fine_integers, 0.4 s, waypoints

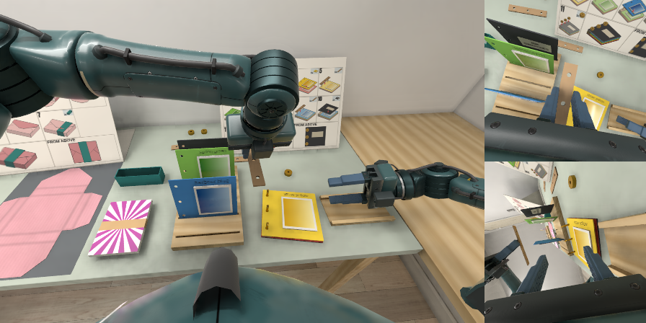R 392 -260 82, 18 93 -31, -6 -31 -95, 62. L 432 -58 194, 43 2 -90, 3 -100 -1, 23. Base. Head -5 45. Camera 110 -7 490, 70 -6 -71, -8 -100 0
39236,-25998,8208,-18831,1800,-1298,6188,43169,-5828,19361,-30507,-485,-6837,2272,0,0,0,-848,7860

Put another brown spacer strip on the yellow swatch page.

39234,-25987,8170,-18807,1783,-1303,6188,40899,-9803,12996,-30913,2729,-6921,0,-61,12,-3,-838,7856
